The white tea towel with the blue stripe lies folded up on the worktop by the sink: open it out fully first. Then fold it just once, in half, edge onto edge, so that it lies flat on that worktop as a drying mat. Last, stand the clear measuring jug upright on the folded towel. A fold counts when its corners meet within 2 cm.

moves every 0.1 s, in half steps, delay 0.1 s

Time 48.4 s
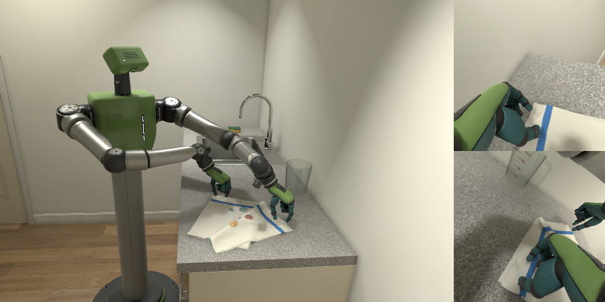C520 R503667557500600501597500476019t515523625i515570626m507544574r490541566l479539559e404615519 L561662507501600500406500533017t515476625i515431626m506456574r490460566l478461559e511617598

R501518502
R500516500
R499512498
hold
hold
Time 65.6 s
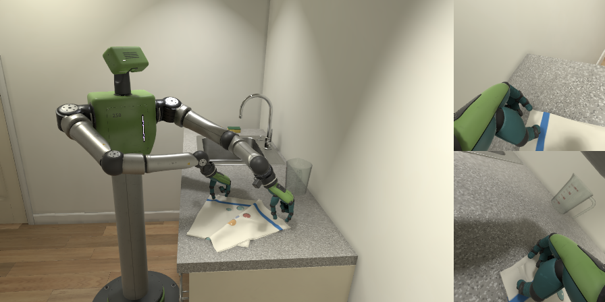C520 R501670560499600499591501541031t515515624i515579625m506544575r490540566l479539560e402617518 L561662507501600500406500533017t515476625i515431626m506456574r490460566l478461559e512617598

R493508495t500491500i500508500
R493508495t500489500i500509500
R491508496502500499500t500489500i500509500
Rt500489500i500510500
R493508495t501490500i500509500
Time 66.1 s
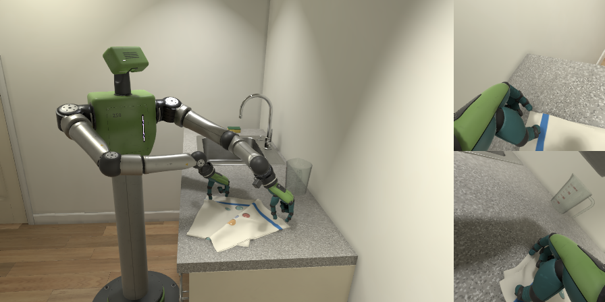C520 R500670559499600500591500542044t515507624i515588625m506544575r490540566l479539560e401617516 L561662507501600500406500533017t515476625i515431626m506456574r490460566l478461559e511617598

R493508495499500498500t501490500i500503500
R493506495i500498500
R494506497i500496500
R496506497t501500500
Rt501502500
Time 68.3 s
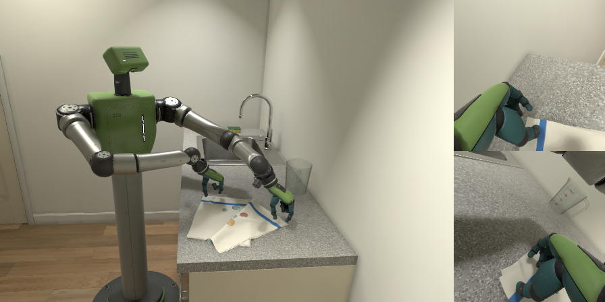C520 R494666558500600500592500540032t515514625i516579626m506544574r490540566l478539560e396615510 L561662507501600500406500533017t515476625i515431626m506456574r490460566l478461559e511617598

R488504504501532493500i500488500
R488504504501532493500t500510498i501490498m500500499r500500499l500500499
R490504503501532493500t500500499i500497500m499500500r500499500l501500500
R490504503501532493500t500503499i500495499r499500500
R491504505501532493500t501516496i502483495m500500498r500500498l500500499
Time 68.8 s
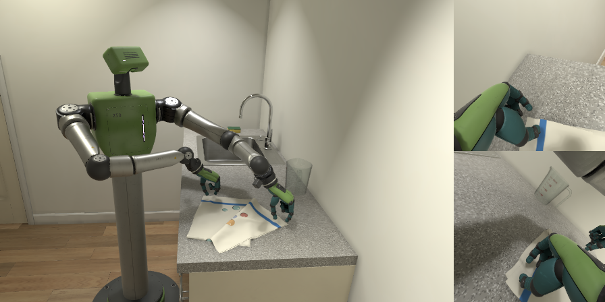C520 R491667559507600500599493512013t515527623i515566625m506544574r490540566l479539559e392619509 L561662507500600500406500533017t515476625i515431626m506456574r490460566l478461559e512617598

R491502505501532493500t500499501i500499500m501500500r500501500l500499500
R490504503501532493500t501508498i501492498m500500499r500500499l500500499e497520508
R490502503501530493500t499491502i498511503m500500501r500500501l500500501
R495502503500520496500
Rm500500501
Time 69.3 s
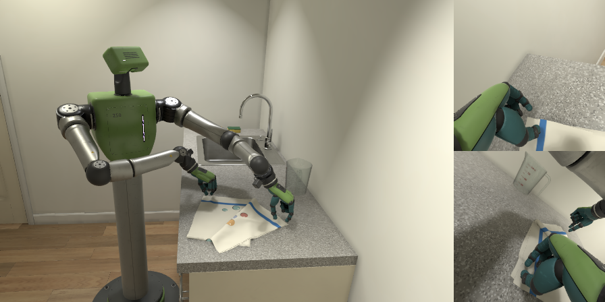C520 R489667560513599498598487485001t516534622i516558624m506544573r490540565l479539559e391624511 L561662507500600500406500533017t515476625i515431626m506456574r490460566l478461559e512617598

Rt500497501
Ri500501500
hold
R496502502
R494506501
R496508500
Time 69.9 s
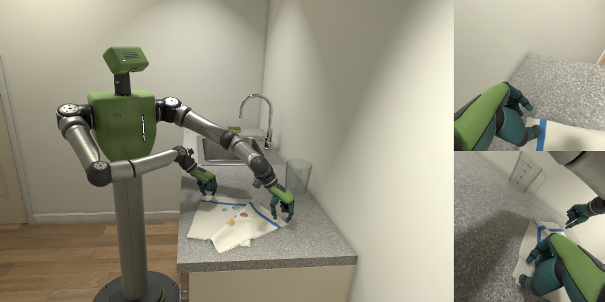C520 R488668560514599497597486482013t515527624i515566625m506544574r490540566l478539560e391625511 L561662507501600500406500533017t515476625i515431626m506456574r490460566l478461559e511617598

R500508500
R500508500
R500506500
R500504500
R500504500
R496504497
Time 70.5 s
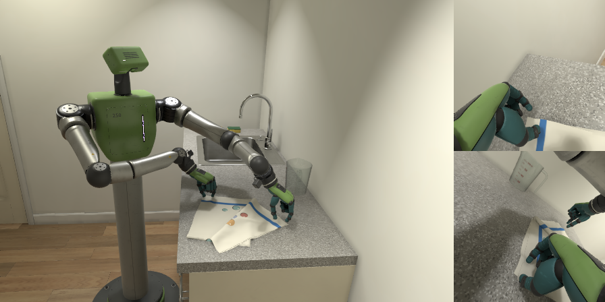C520 R488669560514599497597486482012t515527624i515566625m506544574r490540566l478539560e391626511 L561662507501600500406500533017t515476625i515431626m506456574r490460566l478461559e511617598

R492504497
R488504495
R486504494
R481502494
R478502493t500497500
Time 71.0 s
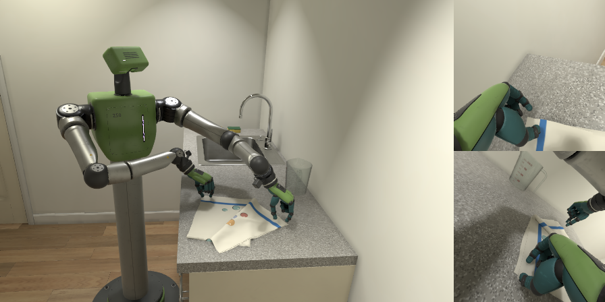C520 R485669559514599497597486482011t515529624i515566625m506544574r490540566l478539560e388627509 L561662507500600500406500533017t515476625i515431626m506456574r490460566l478461559e511617598

R478502493
R480502492t500496501
R488502495
Rt499496501
hold
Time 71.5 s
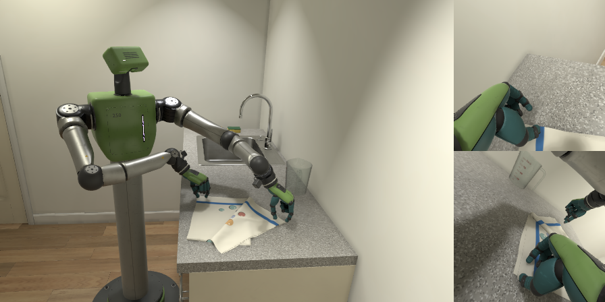C520 R481669558514599497597486482012t515528624i515566625m506544574r490540566l478539560e385627507 L561662507501600500406500533017t515476625i515431626m506456574r490460566l478461559e512617598

hold
R500504496
R500504491
R499504485t499496501e494492492
R500504482
R499504480
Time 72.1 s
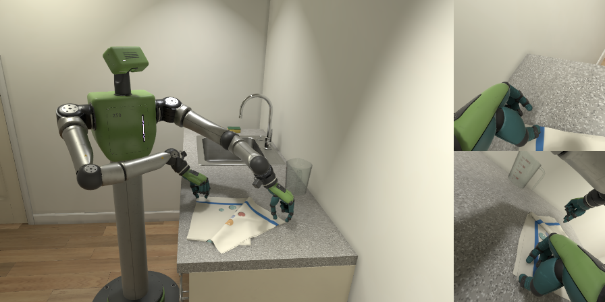C520 R481669555514599497597486482013t516527625i515566625m506544574r490540566l478539560e384626506 L561662507501600500406500533017t515476625i515431626m506456574r490460566l478461559e512617598

R500504478
R499504476
R501504475
R501504475t498498500
R499504476
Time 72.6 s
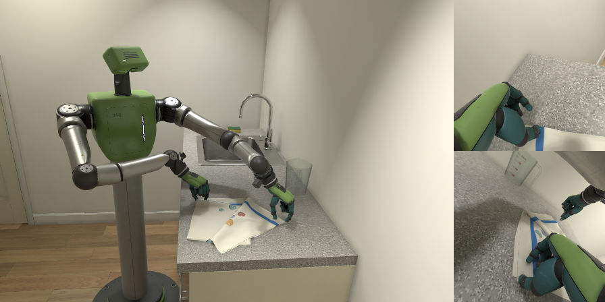C520 R481669549514599497597486482014t515526625i515566625m506544574r490540566l478539560e381625504 L561662507501600500406500533017t515476625i515431626m506456574r490460566l478461559e511617598

R499504485t498499500
hold
hold
R499504512t499499500 Lt500502500i500498500
R499504525 Lt500507500i500493500
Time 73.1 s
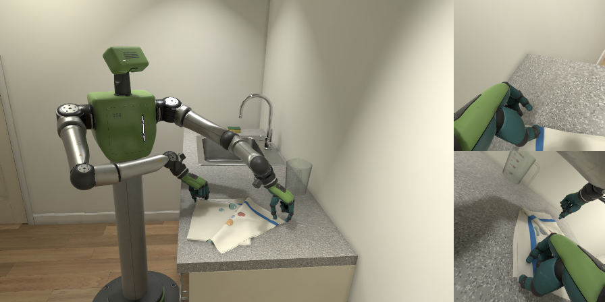C520 R481669548514599497597486482013t514527624i515566625m506544574r490540566l478539560e380625503 L561662507501600500406500533018t515476625i515431626m506456574r490460566l478461559e511617598

R500504534t500499500 Lt500512500i500487500
R498504535t501499500 Lt500516500i499484500
R495504534t502499501 Lt500518500i499483500
R494502532e511502508 Lt500514500i500488500
R490502532t503498501
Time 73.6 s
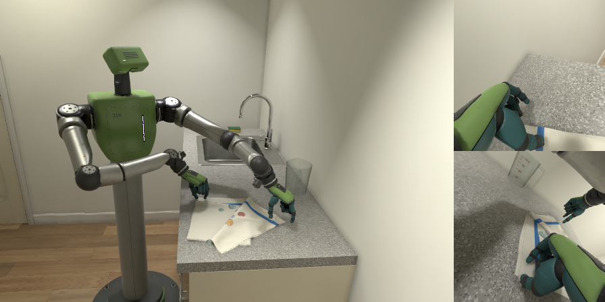C520 R480669557514599497597486482011t513529624i515566625m506544574r490540566l478539560e384627506 L561662507501600500406500533051t515498625i515408626m506456574r490460566l478461559e511617598

R486502530t503497501
R482504527
R481504528t502497500
R481504528t502496500
R481502528t502493500i500502500
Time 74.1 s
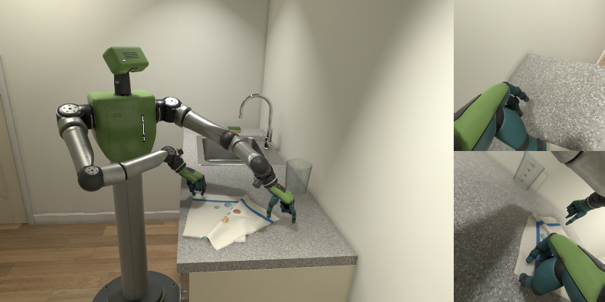C520 R476669563514599497597486482011t515529624i515566625m506544574r490540566l478539560e384628508 L561662507501600500406500533055t515501625i515406626m506456574r490460566l478461559e511617598

R482500527501500502500t501487501i500508500
R485496523502500504500t501480500i500513500
R493488513502500508500t501475499i500517500e514486502
R498480505501500511500t500472497i500517500 L498500501
R501478502501500511500t499486499i500515500 L494500505500502500500
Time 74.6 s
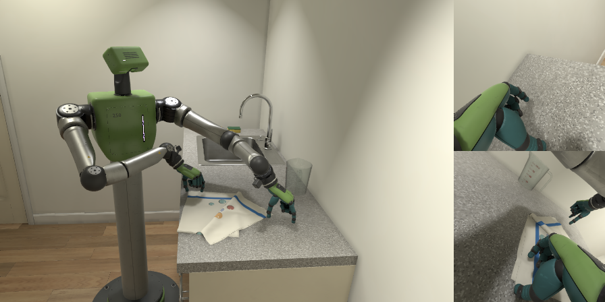C520 R472667568509600498598491482049t517501624i515585626m506544574r490540566l478539560e387627509 L560662507501600500406500533055t515501625i515406626m506456574r490460566l478461559e512617598

R499482503503498510500t498498501 L486500512
R497490504502498508500 L477498516499502503500
R496496505501498506500t499504501 L471498517500502504500
R494500505501498506500 L470498520503502505500
R491500505501500506500 L468500521503502505500
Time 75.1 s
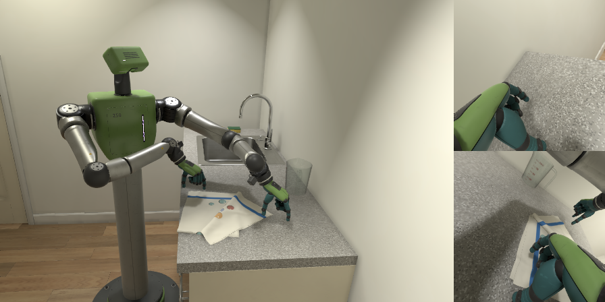C520 R471665569502600500599498483055t515499624i515594626m506544574r490540566l478539560e389625509 L555662511499600500406499535055t515501625i515406626m506456574r490460566l478461559e513619603

R493500504501500506500 L469500523502504504500
R494500505501498506500 L468500521502504504500
R494500505500498504500 L470498520502502504500e508496525
R494500505500498504500 L468498521502502504500
R492500506501498506500 L469498523502504504500
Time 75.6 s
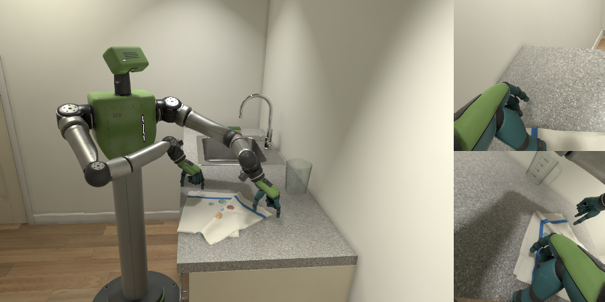C520 R469665571497600500599503484054t515499624i515594626m506544574r490540566l478539560e390625510 L546662517496600502407495537055t515501625i515406626m506456574r490460566l478461559e515620610

R494500505501498506500 L468500521503504505500
R494500505501498506500 L468500521
R494500505 L470500520502502504500
R496500502501500502500 L482500514
R498500501501500502500
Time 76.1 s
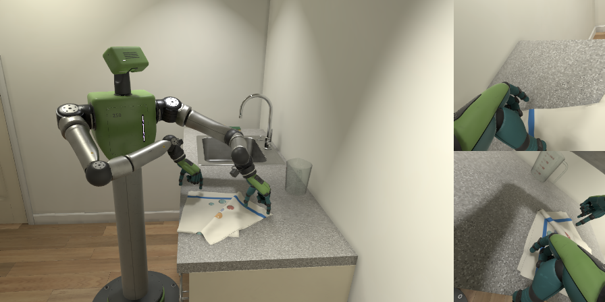C520 R467665572492600501599508486054t515499624i515594626m506544574r490540566l478539560e391624510 L538661522493600503409492540055t515501625i515406626m506456574r490460566l478461559e516620616

hold
hold
R505502502 L502502517
R511504503 L506506533
R513506507 L509510543
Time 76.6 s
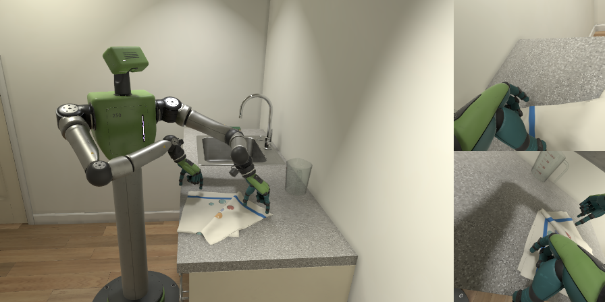C520 R468665573491600501599509486054t515499624i515594626m506544574r490540566l478539560e392624511 L538662526493600504409492540055t515501625i515406626m506456574r490460566l478461559e517620620

R512506505 L507510539
R509506504 L508512537
R507508505 L507512530
R505510504 L502516517
R501512502 L501518506
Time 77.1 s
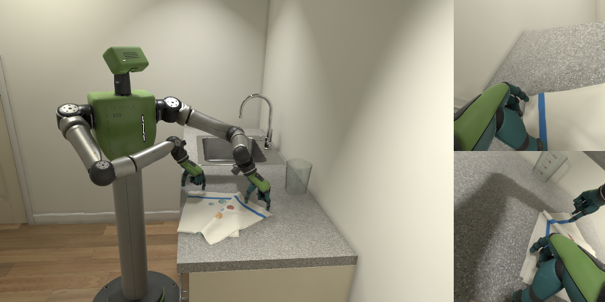C520 R470667574491600501599509486054t515499624i515594626m506544574r490540566l478539560e393625513 L540665535493600504409492540055t515501625i515406626m506456574r490460566l478461559e518620629

L500514500
hold
L500500500
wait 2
R502504499 L500504500
R501510497 L500510500
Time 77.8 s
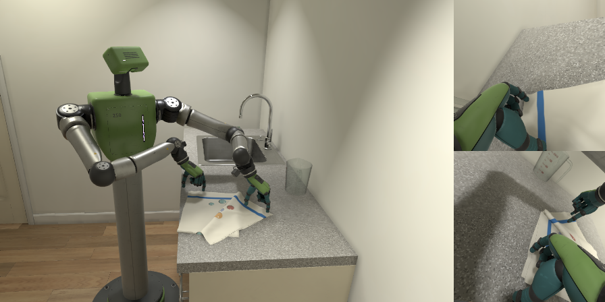C520 R470668574491600501599509486054t515499624i515594626m506544574r490540566l478539560e393626513 L540667535492600504409492540055t515501625i515406626m506456574r490460566l478461559e518621629

R499512498 L500514500
R499510498 L500512500
R500508500
Li500499500
hold
Ri500501500 L500504500
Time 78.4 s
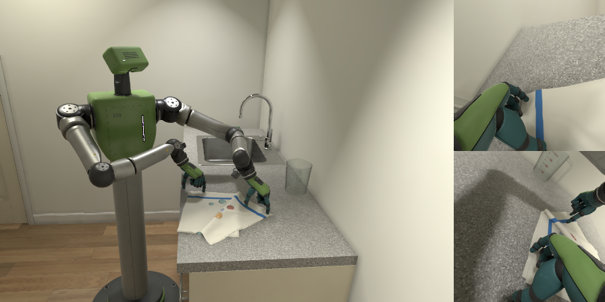C520 R471670574493600501599508486054t515499624i515594625m506544574r490540566l478539560e392627513 L540669535493600503409492540055t515501625i515406626m506456574r490460566l478461559e517621629

L503504501i500500499
R500508500 L510504502
R499510498 L521502505
L531502509i500499500
L539502509
L541502510
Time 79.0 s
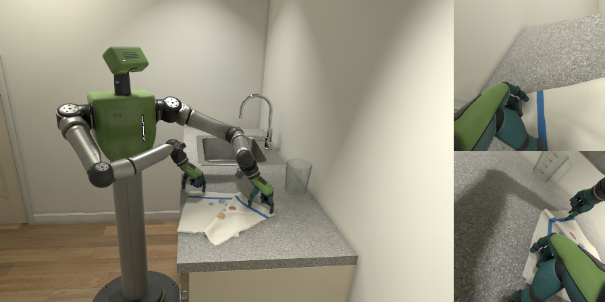C520 R471670574493600501599507486054t515499624i515594625m506544574r490540566l478539560e392627513 L546669536493600504409492540055t515501625i515406625m506456574r490460566l478461559e518621630

L542502512i500499500e504488507
L542502512
L540502508
Ri500502500 L539502505
Ri501502500 L538502503
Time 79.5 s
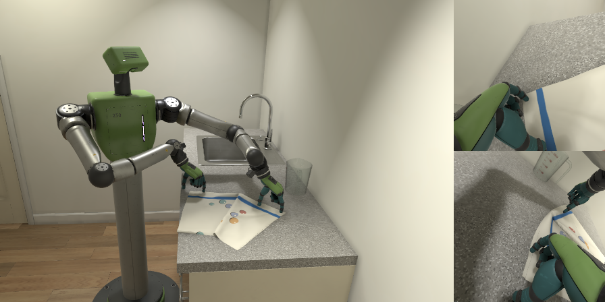C520 R471670574493600501599507486054t515499624i515594625m506544574r490540566l478539560e392627513 L556669538493600504409492540055t515501625i515406625m506456574r490460566l478461559e518619631

L536502500
L532502497
Ri501499500 L530502493
L531502491i500497500
R500508500 L528502490
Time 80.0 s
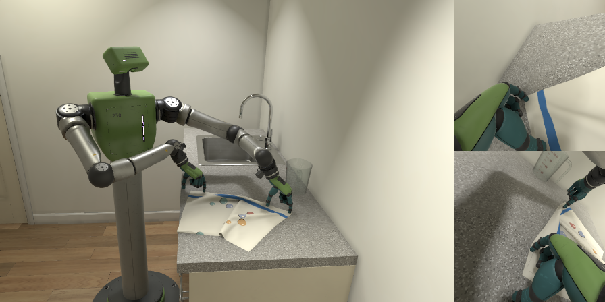C520 R471670574493600501599507486055t515499624i515596625m506544574r490540566l478539560e392627513 L565670538493600504409492540055t515501625i515406625m506456574r490460566l478461559e518619628

L528500490
Ri500498500 L529500492t500501500i500501501
L528502490t500496501i500506501m500500499
L527502491t500491501i500511501m500500497r500500497l501500498
L528502492t501489501i501511500
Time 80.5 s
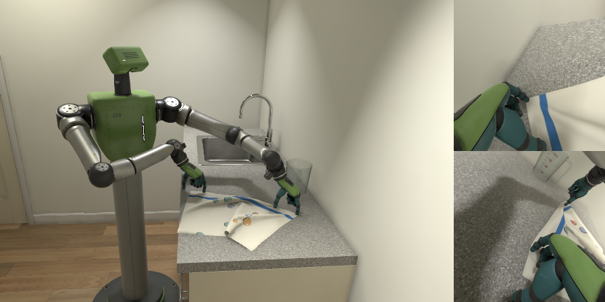C520 R471670574493600501599507486055t515499624i515595625m506544574r490540566l478539560e392627513 L572669535493600504409492540052t515500625i515410626m506456574r490460566l478461559e518619622

L529502492m500500497r500500497l501499497
Ri501497501 L528502492t500495499i500503499m500500497r500500497
L515502494t500496499i500502499m500500497r500500497l500500498
Lm500500497r500500497l500500498
Lt500497499i500502500m500500497r500499498l500500498
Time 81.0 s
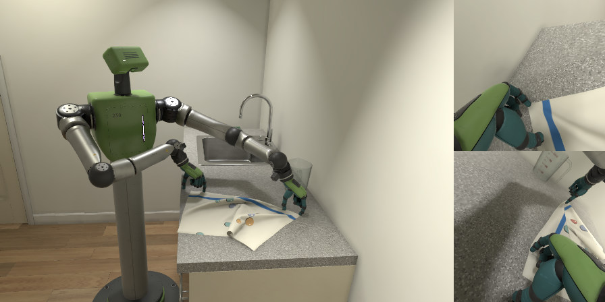C520 R471670574493600501599507486055t515499624i515595625m506544574r490540566l478539560e392627513 L578670533493600504409492540034t515488625i516421625m506456568r490460561l479460555e517618617

Lt500497499m500500499
Ri500497501 Li500502500m500500501r499499501l500500501
Lt500498500i500502500m500500503r499500502l500500502
Li499502500m500500503r500500503
Ri501496501 L502500499m500500503l500501502
Lt499499500r500500502
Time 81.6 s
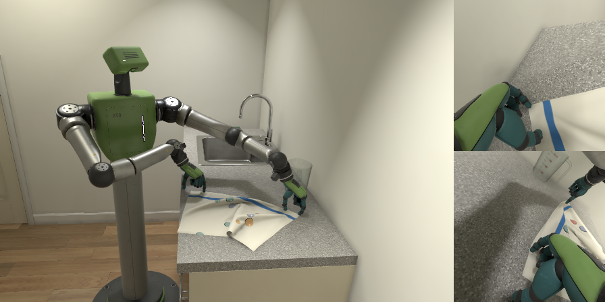C520 R471670574493600501599507486055t515499624i515595625m506544574r490540566l478539560e392627513 L578670533493600504409492540028t516484624i515425625m506456570r490459562l478460556e517618616

Lt499499500i500501500m500500502r500500502l501501502
Lt499503500i500495500m500500504r500500502l501501502
Lt500509500i500489500r500500502l500500502
Lt500514500i500484500r500500502
Lt500514500i500486500l500500501
Li500491500
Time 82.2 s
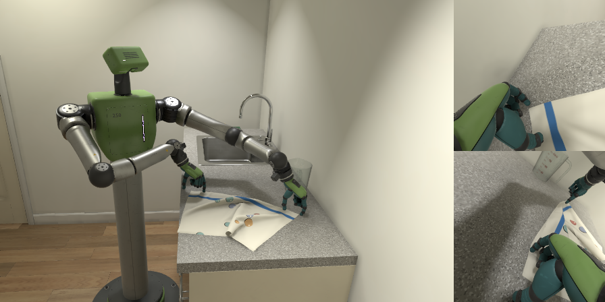C520 R471670574493600501599507486055t515499624i515595626m506544574r490540566l478539560e392627513 L578670533493600504409492540045t515494624i515412626m506456575r490460565l478461559e517618616

Ri501496500
Lt500498500i500501500
L500492500t500491500i500508500
L500480500t500488500i500511500
L499480498499486498500t500489500i500510500
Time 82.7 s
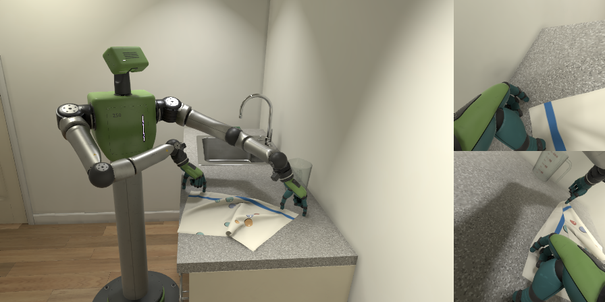C520 R471670574493600501599507486055t515499624i515594625m506544574r490540566l478539560e392627513 L578669533493600504409492540050t515497624i515409626m506456575r490460566l479461559e517618616

L496490497498470496500t500489500i500511500
L494498497499460494500t500490500i500511500
L494502497498458492500t500491500i500512500e496500479
Ri500496501 L493502495498458492500t500491500i500506500
L495500496500458491500t500498500i500506500
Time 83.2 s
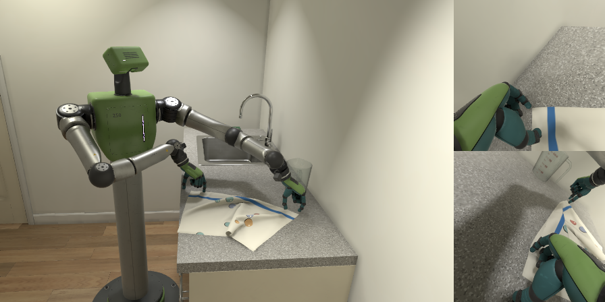C520 R471670574493600501599507485055t515499624i515595625m506544574r490540566l478539560e392627513 L577667532497600500401497510022t514479625i515428626m507456575r490460566l479461559e516617612

L495502496500472496500t500497500
Li500504499m500500499
Ri500495501 L501500502500498500500t501493498i501508498m500500498r500500499l500499499
Lt500498500i500500499m499500500r500500501l500499500
Ri501495501 Li500498500m500500501r500500501
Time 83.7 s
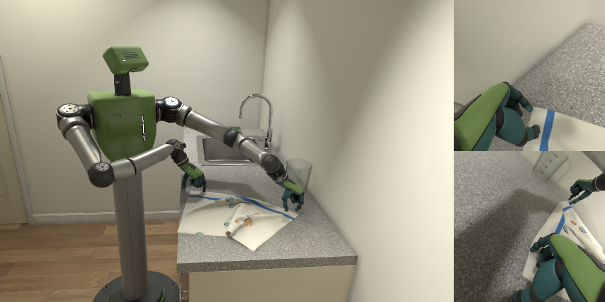C520 R471670574493600501599507486055t515499624i515594625m506544574r490540566l478539560e392627513 L577667532500600500400500493011t515473624i516436624m507456573r490460565l478461559e515618609

L500508500i499496501m500500501
L499516498l501501500
L497520499
L498520501
L501514502
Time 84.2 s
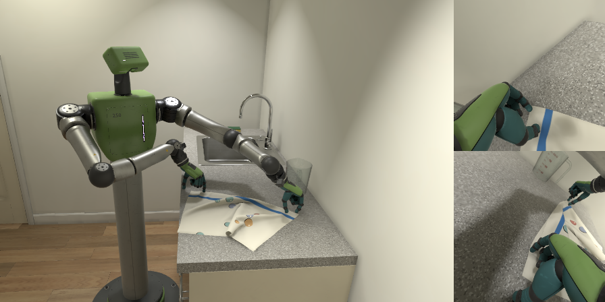C520 R471670574493600501599507486055t515499624i515594626m506544574r490540566l478539560e392627513 L576669532500600500400500494015t515474625i515433625m506456574r490460566l479461559e515619609

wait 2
L500504500t501500500
L500502500t500496500i500503500
Lt500494500i500505500
hold
Lt501495500i501505500
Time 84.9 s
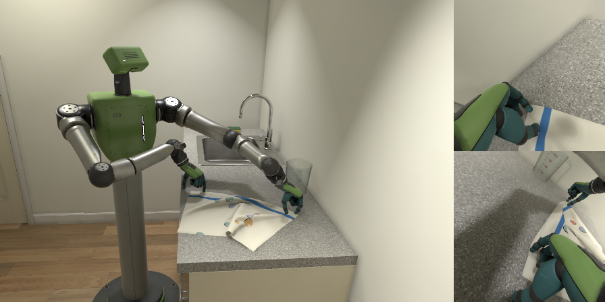C520 R471670574493600501599507486055t515499624i515594626m506544574r490540566l478539560e392627513 L576670532500600500400500494011t515471625i515435625m506456574r490460566l479461559e515619609

Lt501495500i501505500
Lt500495500i500505500
Lt500494500i500505500
Lt500494500i500505500
Lt501494500i501506500
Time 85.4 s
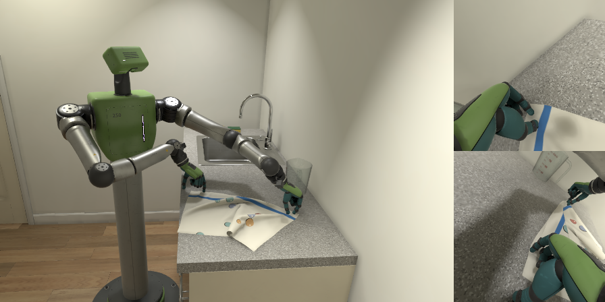C520 R471670574493600501599507486055t515499624i515594626m506544574r490540566l478539560e392627513 L576670532500600500400500494000t515465625i516443626m506456574r490460566l479461559e515619609

Lt501493499i501506499
Lt501492499i501506499
Lt500493499i500505499
Lt500493499
Lt500494499i500503499
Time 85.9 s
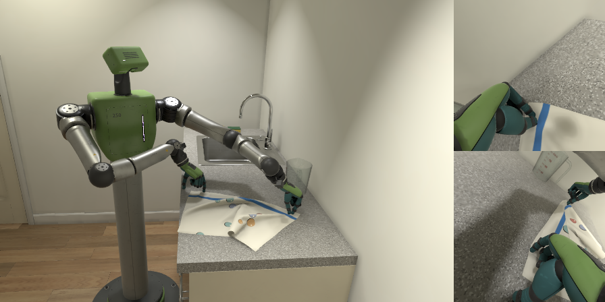C520 R471670574493600501599507486055t515499624i515594626m506544574r490540566l478539560e392627513 L576670532500600500400500494000t515460625i516448626m506456574r490460566l479461559e515619609

Lt501492497i501507498m500500499r500500499
Lt502488495i502512496m500500497r500500497l500500498
Lt502486495i503514495
Lt502486495m500500497r500500497l501500497
L503500501m500500497r500500497
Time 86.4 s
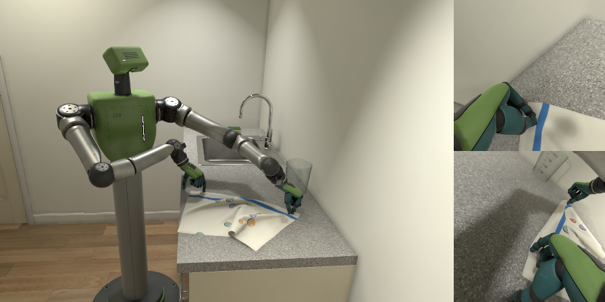C520 R471670574493600501599507486055t515499624i515594626m506544574r490540566l478539560e392627513 L576670532500600500400500494000t514459625i517449625m506456572r490460564l479461558e515619609

L503488501t502485495i500512495m500500497l501499497
Ri500495500 L503472501m500500497r500500497
L504458498m500500497r500500497l500500498
L509454495m500500497l500500498
L514450493m500500497r499499497l500500498
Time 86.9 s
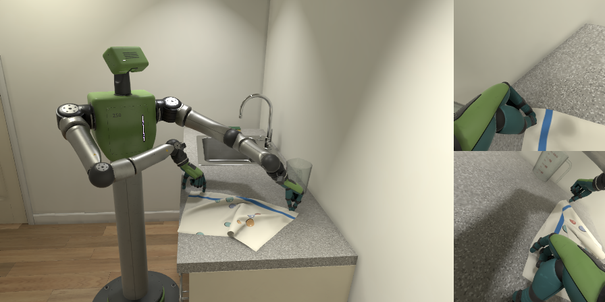C520 R471670574493600501599507486054t515499624i515594625m506544574r490540566l478539560e392627513 L577664532500600500400500494000t514458625i517449626m506456567r491460560l479461554e516617609

Ri501496501 L516450492t502490497i502509497l500499499
L516448492m500499499r499499499
L513452491r500498500l500499500
L509470495t501496499i500503499m500500502r500499501l500499501
Ri501496501 L504490498t501496498i500502499m500501504r500500503l500500503
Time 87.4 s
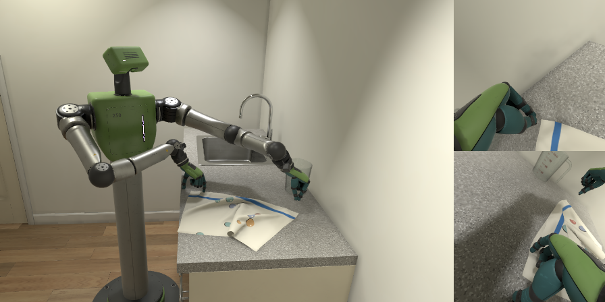C520 R471670574493600501599507486054t515499624i515594625m506544574r490540566l478539560e392627513 L581650530500600500400500494000t514459625i518449626m506455564r490458558l479459552e516611604

Lt501497498m500501505r500501504l500501504
Li500501500m500500505r500501504l501501504
Lt501498499i500498500m500500504r500501504l501501503
Lt501496499i500499500m500500504l500501502
Lt501493498i501503499m500500501r500500501l500500501
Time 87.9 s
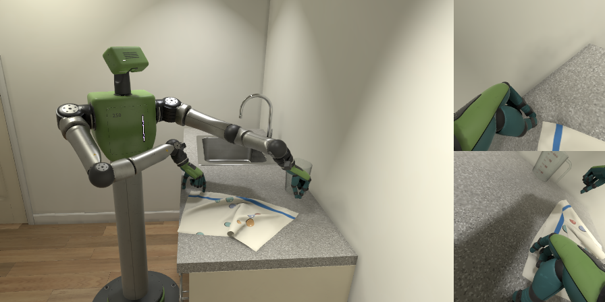C520 R471670574493600501599507486054t515499624i515594625m506544574r490540566l478539560e392627513 L581650530500600500400500494000t514461625i517449625m506456571r490460563l479460557e516611604

Lt501496499i499500500
Ri500497501 Lt500497499i499498500m499500500r500500501
Lt501496499i500499500m500500501l500500501
Lt501493498i501503499m500500499r500500499l500500499
Ri501497500 Lt500496499i500499500m500500499r500500499
Lt501497499m500501500l501500500
Lm500500501r500500501
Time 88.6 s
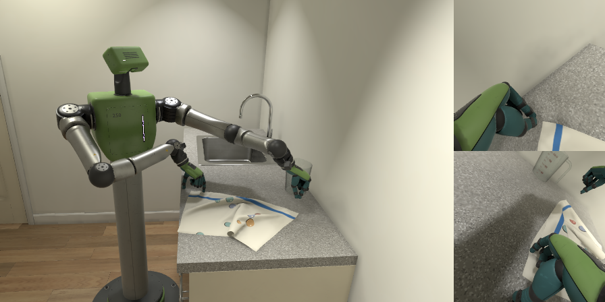C520 R471670574493600501599507486054t515499624i515594625m506544574r490540566l478539560e392627513 L581650530500600500400500494000t514461625i517450625m506457572r490460564l479461558e516611604

Lt501497499i500498500m500500502l500500501
Lr500500501l500500501
Ri501498501 Lr500500501
Li500499500
hold
hold
Ri501498500 Li500498500
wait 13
Ri500498501
hold
hold
Lt500497499
hold
Ri501498500
hold
hold
Lm500500499
hold
hold
hold
Lr500500499
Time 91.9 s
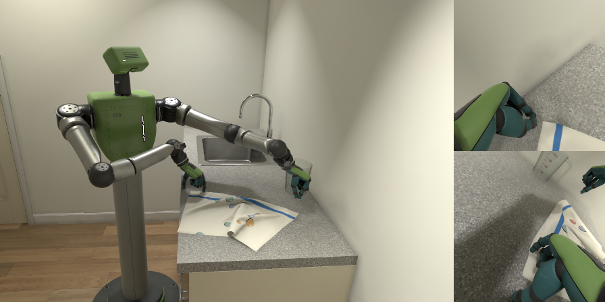C520 R471670574493600501599507486055t515499624i515594625m506544574r490540566l478539560e392627513 L581650530500600500400500494000t514461625i518450625m506457573r490460565l479461559e516611604

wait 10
Lt501496499
Ri500499500
hold
hold
Ri501498500
hold
Ri501498501
hold
hold
hold
hold
hold
hold
hold
hold
hold
Lt500497498
hold
Lt500496499i500498500
Lt501494498i501500499m500500499r500500499l500500499
Lm500500497r500499498l500500498
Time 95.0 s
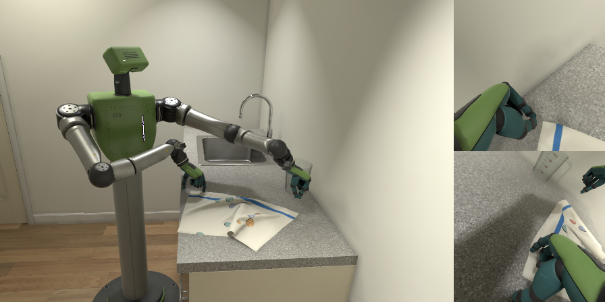C520 R471670574493600501599507486054t515499624i515594625m506544574r490540566l478539560e392627513 L581650530500600500400500494000t514461624i518451625m506457573r490460564l479461559e516611604

Lt501495499i500499500l500500498
Lt501495499l500500498
Lr500500499
Lt501496499i500498500
Lm500500501l501500500
Li500498500r500500501l501500501
Lt500497498i500498500
Ll500500501
Lt500496498i500498500
